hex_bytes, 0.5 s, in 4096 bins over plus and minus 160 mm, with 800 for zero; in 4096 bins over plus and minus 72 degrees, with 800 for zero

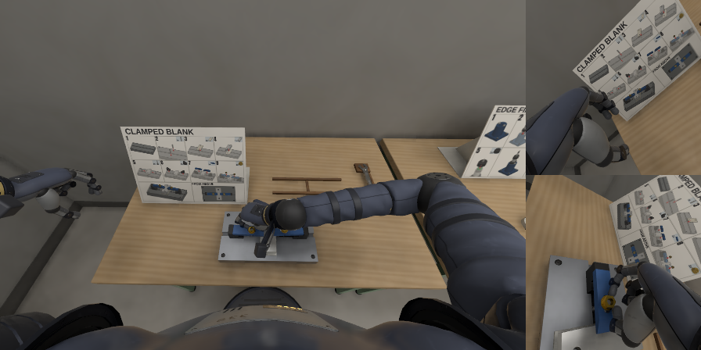R -35 598 229, -2 100 -1, -84 -1 54, 1, tips 9 35 106, 25 59 109, 7 44 72, -10 41 63, -22 41 57. L -433 408 221, 0 100 0, -16 0 -99, 49, tips 15 -15 124, 24 -78 125, 6 -79 125, -10 -40 66, -21 -39 60. Base. Camera 680, 0 80 59, 100 0 0

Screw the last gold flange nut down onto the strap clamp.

800800800800800800FFF83E7D38037C683380E8008008008008008008008008008008008008008008007D2800800800800800800800800800800800800800800800800800800
